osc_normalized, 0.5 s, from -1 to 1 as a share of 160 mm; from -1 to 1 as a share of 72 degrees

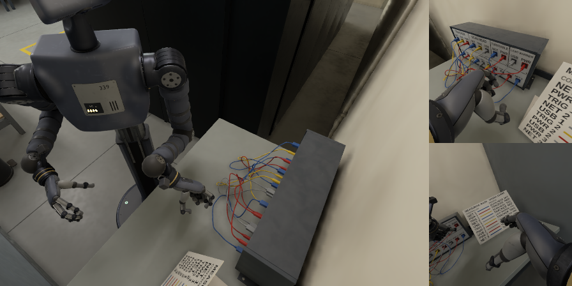R 315 -116 242, 22 86 -46, 97 -14 20, 96, tips 15 -12 123, 21 106 124, 4 106 125, -13 107 122, -28 104 102. L 422 250 210, 59 7 -81, 12 -99 -1, 28, tips 16 -17 107, 16 -76 108, 6 -44 74, -10 -40 66, -21 -39 60. Base. Camera 749 209 979, -62 16 -77, 22 98 3

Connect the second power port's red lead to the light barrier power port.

[0.000, 0.000, 0.000, 0.000, 0.000, 0.000, -1.00, 0.000, 0.000, 0.000, 0.000, 0.000, 0.000, 0.000, 0.000, 0.000, 0.000, 0.000, 0.000, 0.000, 0.000, 0.000, -0.147, -0.153, -0.038, -0.004, -0.014, -0.138, 0.41, 0.000, 0.000, 0.000, 0.000, 0.000, 0.000, 0.000, 0.000, 0.000, 0.000, 0.000, 0.000, 0.000, 0.000, 0.000, 0.000, 0.000, 0.000]
